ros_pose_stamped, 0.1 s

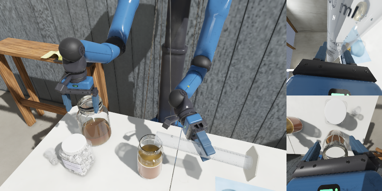R 680 -216 233, 11 2 -99, 22 -98 1, 94. L 719 244 193, 78 57 -26, -28 -5 -96, 45. Camera 1124 156 710, -75 -23 -62, -29 96 0
right_pose: {position: {x: 0.6798, y: -0.2160, z: 0.2335}, orientation: {x: -0.992, y: -0.111, z: -0.055, w: 0.002}}
right_gripper: {position: 0.0940}
left_pose: {position: {x: 0.7190, y: 0.2437, z: 0.1934}, orientation: {x: -0.684, y: 0.403, z: -0.244, w: 0.558}}
left_gripper: {position: 0.0449}

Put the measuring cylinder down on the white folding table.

right_pose: {position: {x: 0.6796, y: -0.2161, z: 0.2336}, orientation: {x: -0.992, y: -0.111, z: -0.055, w: 0.002}}
left_pose: {position: {x: 0.7187, y: 0.2430, z: 0.1751}, orientation: {x: -0.728, y: 0.382, z: -0.275, w: 0.498}}
left_gripper: {position: 0.0356}
